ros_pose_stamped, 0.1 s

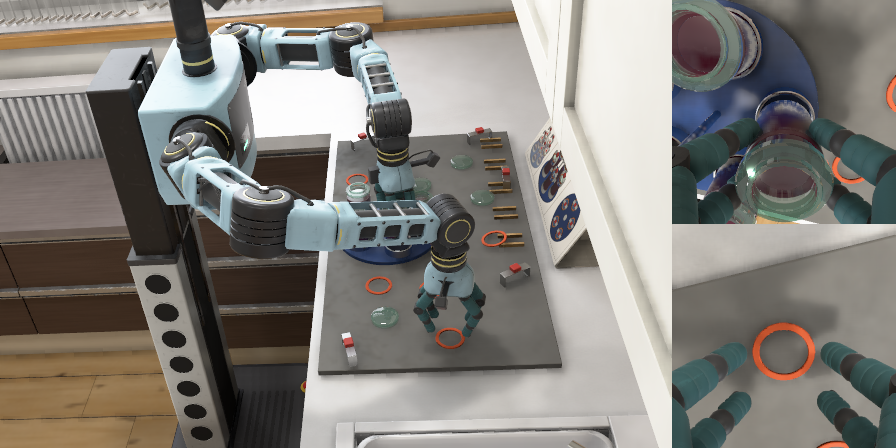R 509 -373 54, 0 0 -100, -98 21 0, 46, tips 19 -31 132, 19 31 131, -19 31 131, -19 -31 131. L 419 -123 105, 0 0 -100, 31 -95 0, 30, tips 19 23 130, 19 -23 131, -19 -24 131, -19 24 131. Base. Camera 456 -1433 1064, -10 80 -59, 99 5 -9
right_pose: {position: {x: 0.5087, y: -0.3732, z: 0.0537}, orientation: {x: -0.628, y: 0.778, z: 0.000, w: 0.001}}
right_gripper: {position: 0.0459}
right_thumb: {thumb_x: 0.0186, thumb_y: -0.0311, thumb_z: 0.1315}
right_index: {index_x: 0.0186, index_y: 0.0310, index_z: 0.1308}
right_middle: {middle_x: -0.0186, middle_y: 0.0309, middle_z: 0.1313}
right_ring: {ring_x: -0.0186, ring_y: -0.0308, ring_z: 0.1308}
left_pose: {position: {x: 0.4191, y: -0.1233, z: 0.1046}, orientation: {x: -0.988, y: -0.155, z: 0.002, w: 0.001}}
left_gripper: {position: 0.0303}
left_thumb: {thumb_x: 0.0191, thumb_y: 0.0233, thumb_z: 0.1305}
left_index: {index_x: 0.0186, index_y: -0.0232, index_z: 0.1309}
left_middle: {middle_x: -0.0186, middle_y: -0.0241, middle_z: 0.1307}
left_ring: {ring_x: -0.0186, ring_y: 0.0244, ring_z: 0.1309}
base: {forward: 0.0000, left: 0.0000, turn_left: 0.000}

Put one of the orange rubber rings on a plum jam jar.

right_pose: {position: {x: 0.5078, y: -0.3772, z: 0.0299}, orientation: {x: -0.628, y: 0.778, z: -0.001, w: 0.001}}
right_gripper: {position: 0.0431}
right_thumb: {thumb_x: 0.0186, thumb_y: -0.0281, thumb_z: 0.1310}
right_index: {index_x: 0.0186, index_y: 0.0287, index_z: 0.1309}
right_middle: {middle_x: -0.0186, middle_y: 0.0283, middle_z: 0.1308}
right_ring: {ring_x: -0.0186, ring_y: -0.0284, ring_z: 0.1308}
left_pose: {position: {x: 0.4192, y: -0.1240, z: 0.0882}, orientation: {x: -0.988, y: -0.155, z: 0.001, w: 0.001}}
left_gripper: {position: 0.0153}
left_thumb: {thumb_x: 0.0183, thumb_y: 0.0166, thumb_z: 0.1291}
left_index: {index_x: 0.0186, index_y: -0.0127, index_z: 0.1279}
left_middle: {middle_x: -0.0186, middle_y: -0.0136, middle_z: 0.1277}
left_ring: {ring_x: -0.0186, ring_y: 0.0140, ring_z: 0.1279}
base: {forward: 0.0000, left: 0.0002, turn_left: 0.000}
